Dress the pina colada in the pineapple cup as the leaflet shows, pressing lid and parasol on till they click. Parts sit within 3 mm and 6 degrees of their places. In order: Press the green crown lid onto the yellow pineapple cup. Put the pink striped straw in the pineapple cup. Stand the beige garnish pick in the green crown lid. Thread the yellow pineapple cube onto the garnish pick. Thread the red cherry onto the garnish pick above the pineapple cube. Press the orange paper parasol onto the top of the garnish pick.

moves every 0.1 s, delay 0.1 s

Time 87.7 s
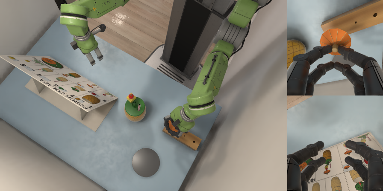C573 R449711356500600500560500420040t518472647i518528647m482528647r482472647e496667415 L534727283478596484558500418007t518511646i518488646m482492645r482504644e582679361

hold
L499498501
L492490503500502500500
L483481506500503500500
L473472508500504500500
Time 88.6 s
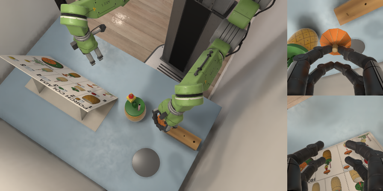C573 R449711356500600500560500420040t518472647i518528647m482528647r482472647e496667415 L519712287477596485551499414007t518511646i518488646m482492645r482504644e577673356

L463460511501506501500
L464460511501506501500
L466462511500505500500
L471468509500504500500
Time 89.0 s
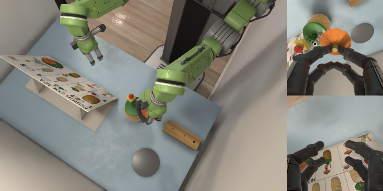C573 R449711356500600500560500420040t518472647i518528647m482528647r482472647e496667415 L503695291476596488544500410007t518511646i518488646m482492645r482504644e568666350

L477476507500503501500
L487489505500502501500
L494499503
hold
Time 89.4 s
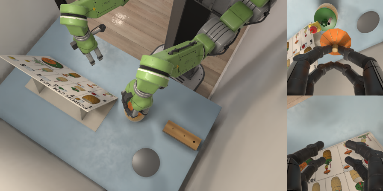C573 R449711356500600500560500420040t518472647i518528647m482528647r482472647e496667415 L493686294475596489540500408007t518511646i518488646m482492645r482504644e561659347

hold
hold
L498500511
L495501522
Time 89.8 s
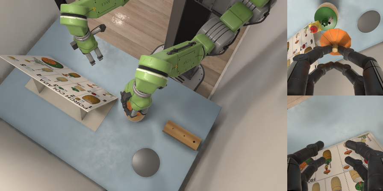C573 R449711356500600500560500420040t518472647i518528647m482528647r482472647e496667415 L492686294475596489540500408007t518511646i518488646m482492645r482504644e561660347

L494501529
L494500530
L495502525
L496504518
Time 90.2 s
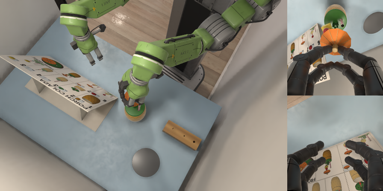C573 R449711356500600500560500420040t518472647i518528647m482528647r482472647e496667415 L490687305475596488540499408007t518511646i518488646m482492645r482504644e562661352

L498506509
L500507503
L501505500
L501504500
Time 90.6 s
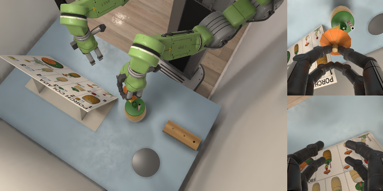C573 R449711356500600500560499420040t518472647i518528647m482528647r482472647e496667415 L488689309475596488540499408007t518511646i518488646m482492645r482504644e563662354

L501503501
L502503501
L501502501
hold
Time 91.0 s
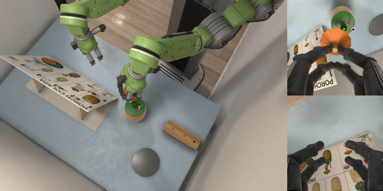C573 R449711356500600500560499420040t518472647i518528647m482528647r482472647e496667415 L488691309475596489540500408007t518511646i518488646m482492645r482504644e564663354

hold
hold
L501501500
L501503500
L500503498501500498500
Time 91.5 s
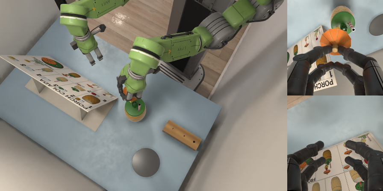C573 R449711356500600500560499420040t518472647i518528647m482528647r482472647e496667415 L488692309475596489540500408007t518511646i518488646m482492645r482504644e564663354

L499502496502500497500
L497501494502500496500
L497501494501500496500
L497502495501500497500
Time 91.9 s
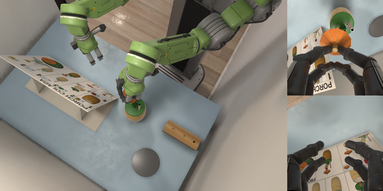C573 R449711356500600500560500420040t518472647i518528647m482528647r482472647e496667415 L488693308479597491540500408007t518511646i518488646m482492645r482504644e561661352

L499503497501500498500
L501503499
L502504500
L502502501
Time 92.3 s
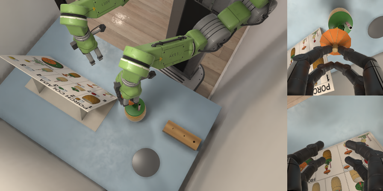C573 R449711356500600500560499420040t518472647i518528647m482528647r482472647e496667415 L486694306482598492540500408007t518511646i518488646m482492645r482504644e558660350

L501501501t500494498i500509497m500504498r500496498
L501500500t500498499i500503499m500502499r500498499
Lt500501500i500499500m500499500r500501500
Li500498500m500499500r500501500
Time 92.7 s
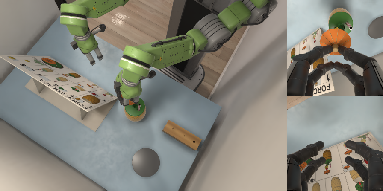C573 R449711356500600500560499420040t518472647i518528647m482528647r482472647e496667415 L486693306482598492540500408007t518512647i518488646m482492645r482505644e558660350

Lt500501500i500497500m500498500r500502500
Lt500502500m500498500r500503500
Lt500506499i500494500m500494500r500508500
Lt500506500i500491501m500492501r500511501
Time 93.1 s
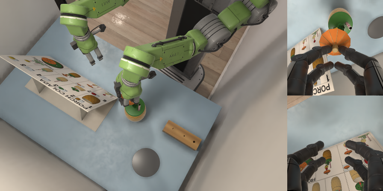C573 R449711356500600500560499420040t518472647i518528647m482528647r482472647e496667415 L487694306482598492540500408012t518514647i518486646m482490645r482507645e558660350

Li500491501m500492501r500510502
Li500492501m500495501r500507502
Lm500497501r500504501
Li500499500
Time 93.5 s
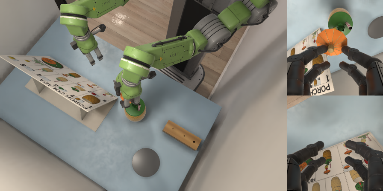C573 R449711356500600500560499420040t518472647i518528647m482528647r482472647e496667415 L487694306482598492540500408026t518519647i518477646m482482646r482518646e558660350

Li500503500
Li500505500r500501500
Lm500499500
hold
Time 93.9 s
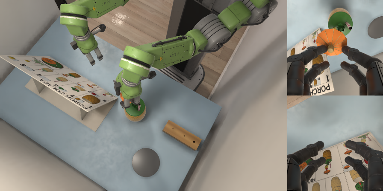C573 R449711356500600500560499420040t518472647i518528647m482528647r482472647e496667415 L487694306482598492540500408025t518519647i518478647m482481646r482520646e558660350

Lt500504500i500497500m500496500r500504500
Lt500507500i500493500m500494500r500506500
Li500493500
Li500496500
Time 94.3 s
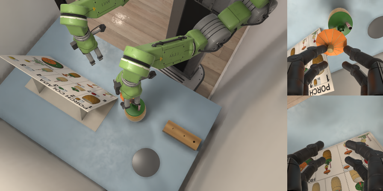C573 R449711356500600500560499420040t518472647i518528647m482528647r482472647e496667415 L487694306482598492540500408033t518524647i518476647m482476646r482524647e558660350

Li500499500
Li500501500
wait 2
L500499503t500495500i500504500m500504500r500496500
L499499505t500494500i500505500m500505500r500495500
L498499506i500505500r500495500
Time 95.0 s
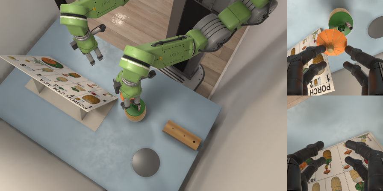C573 R449711356500600500560500420040t518472647i518528647m482528647r482472647e496667415 L486694307482598492540500408032t518524647i518476647m482476646r482524647e558660350

L498499506t500499500i500501500m500501500r500499500
Lt500495498i500506498m500506498r500494498
L500500502t500498500i500502500m500502500r500498500
Lt500497499i500504499m500503499r500497499
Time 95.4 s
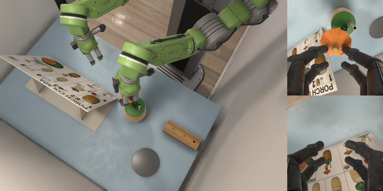C573 R449711356500600500560499420040t518472647i518528647m482528647r482472647e496667415 L485694308482598492540500408022t518519646i518481646m482481646r482519646e558660351

Lt500495499i500507498m500506498r500493498
Lt500497501i500503501m500503501r500497501
Lt500497501i500502501r500498501
Lt500497501i500501502m500501502r500499502
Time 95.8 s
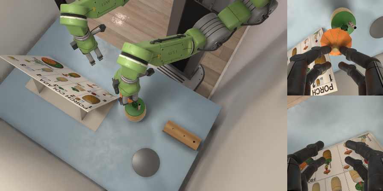C573 R449711356500600500560499420040t518472647i518528647m482528647r482472647e496667415 L485694308482598492540500408014t518515646i518485646m482485646r482515646e558660351

Lt500495500i500504500m500504500r500496500
Li500505500m500505500r500495500
Lt500499500i500502500m500501500r500499500
Lt500496498i500506497m500505498r500496498
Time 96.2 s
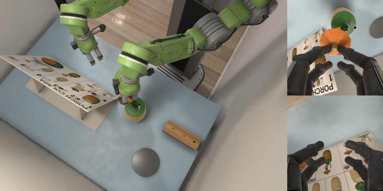C573 R449711356500600500560499420040t518472647i518528647m482528647r482472647e496667415 L485693308482598492540500408010t518512647i518486647m482488647r482512646e558660351

Lt500493497i500511495m500509496r500491496
Lt500492497i500512495m500510496r500490496
Lt500492497i500512495
hold
Lm500505498r500495498
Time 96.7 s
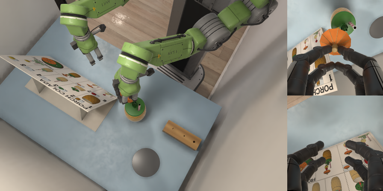C573 R449711356500600500560499420040t518472647i518528647m482528647r482472647e496667415 L485694308482598492540500408007t518510646i518487646m482494644r482506644e558660351

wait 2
L503500500
L505500498
L506499498
L505500498
L505500498
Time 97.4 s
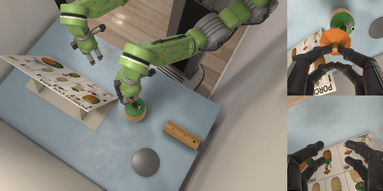C573 R449711356500600500560499420040t518472647i518528647m482528647r482472647e496667415 L487694308482598492540500408007t518511646i518488646m482494644r482506644e559660351

L505500498t500494497i500509497m500504498r500496498
L504500499t500498499i500503499m500501499r500499499
Lt500501500i500499500m500499500r500501500
L501500500t500501500i500498500m500499500r500501500
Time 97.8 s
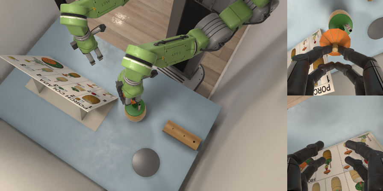C573 R449711356500600500560499420040t518472647i518528647m482528647r482472647e496667415 L488693307482598492540500408008t518511647i518488646m482493644r482506644e560660351

Lt500502500i500497500m500498500r500502500
Lt500502500i500497500m500497500r500503500
Lt500506500i500494501m500493501r500507501
Lt500509500i500488501m500488502r500512502
Li500488501m500489502r500511502
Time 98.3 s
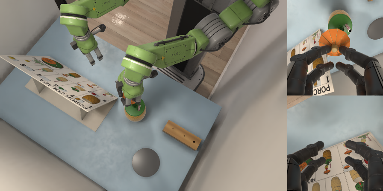C573 R449711356500600500560499420040t518472647i518528647m482528647r482472647e496667415 L488694307482598492540500408015t518515647i518484646m482489644r482510644e560660351

Lm500492501r500509501
Li500499500m500495501r500505501
Li500503500
hold
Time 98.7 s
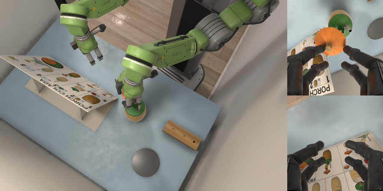C573 R449711356500600500560499420040t518472647i518528647m482528647r482472647e496667415 L488694307482598492540500408033t518522647i518473647m482479646r482521646e560660351

Li500503500
hold
hold
Lt500499500i500501500m500501500r500499500
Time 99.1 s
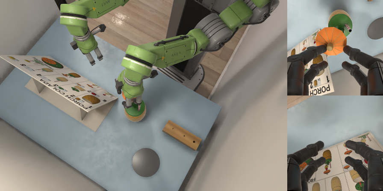C573 R449711356500600500560499420040t518472647i518528647m482528647r482472647e496667415 L488694307482598492540500408030t518522647i518477647m482477647r482522647e560660351

L501499503i500502500
L501499506t500496499i500505499m500505499r500495499
L500499507t500498500i500503500m500502500r500498500
L500499507t500498499i500503499m500503499r500497499
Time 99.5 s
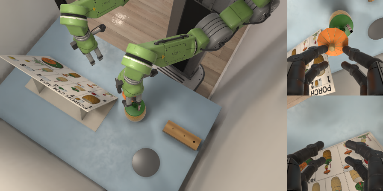C573 R449711356500600500560500420040t518472647i518528647m482528647r482472647e496667415 L488694308482598492540500408024t518520646i518480647m482480646r482520646e560660352

Lt500497499i500504499m500504499r500497499
Lt500499500i500502500m500501500r500499500
Lt500498500i500503500m500503500r500497500
Lt500498501i500503501m500502501r500498501
Lt500497501i500504501m500504501r500497501
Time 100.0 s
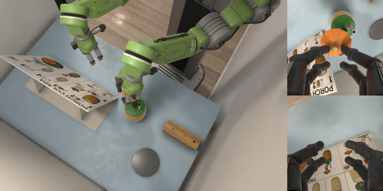C573 R449711356500600500560499420040t518472647i518528647m482528647r482472647e496667415 L488693309482598492540500408019t518518646i518483646m482482646r482518646e560660352

Lt500496500i500504500m500504500r500496500
Lt500495500i500506500m500505500r500495500
Lt500495500i500504500m500505500r500495500
Lt500499499i500503499m500502499r500498499
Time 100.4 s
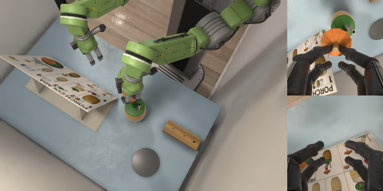C573 R449711356500600500560499420040t518472647i518528647m482528647r482472647e496667415 L488693309482598492540500408010t518514646i518487647m482487646r482513646e560660352

Lt500498499i500504498m500503499r500498499
Lt500496498i500507497m500504498r500496498
Li500506498r500497499
hold
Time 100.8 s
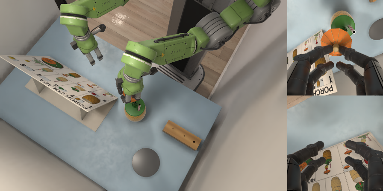C573 R449711356500600500560499420040t518472647i518528647m482528647r482472647e496667415 L488694309482598492540500408008t518513646i518489647m482491645r482509645e560660352

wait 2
L501499497
L501499494
L501499492
L501500493
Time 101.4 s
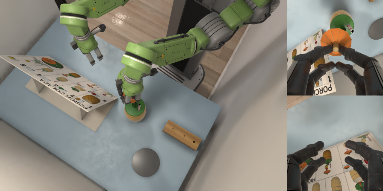C573 R449711356500600500560499420040t518472647i518528647m482528647r482472647e496667415 L488693308482598492540500408008t518513646i518489647m482493645r482508645e560660352

L500500496
L500500500
L500500503
L499500505
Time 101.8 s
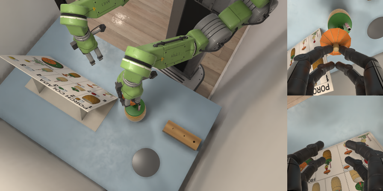C573 R449711356500600500560499420040t518472647i518528647m482528647r482472647e496667415 L487693306482598492540500408008t518513647i518489647m482493645r482508645e559660350

L499500505
L499500505
hold
L500500502
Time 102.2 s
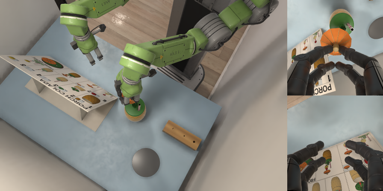C573 R449711356500600500560499420040t518472647i518528647m482528647r482472647e496667415 L487693308482598492540500408008t518513647i518489647m482493645r482508645e559660351

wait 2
Lt500497499i500504499
Lt500499500i500501500
Lt500501500i500499500m500499500r500501500
Lt500501500i500499500m500498500r500502500
Lt500502500i500498500m500497500r500503500
Lt500503500i500497500m500497500r500503500
Lt500502500
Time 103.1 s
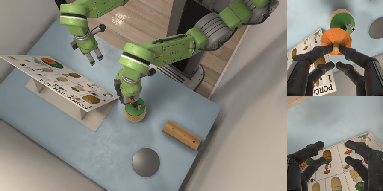C573 R449711356500600500560499420040t518472647i518528647m482528647r482472647e496667415 L486693308482598492540500408011t518514647i518488647m482491645r482510645e559660351

hold
Lt500499500
Li500499500m500498501r500502501
Lm500496501r500503501
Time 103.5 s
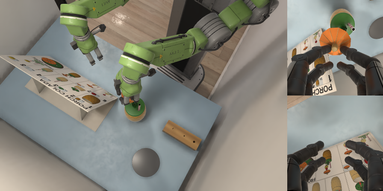C573 R449711356500600500560499420040t518472647i518528647m482528647r482472647e496667415 L486694308482598492540500408015t518516647i518485647m482489645r482512645e559660351

Lt500501500r500503501
Lt500501500m500497501r500503501
L502499501t500503500i500498500m500496501r500504501
L504499503
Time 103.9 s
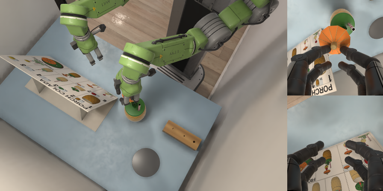C573 R449711356500600500560499420040t518472647i518528647m482528647r482472647e496667415 L486694308482598492540500408016t518516647i518484647m482485646r482515646e559660351

L506499505i500498500
hold
Lm500499500
hold
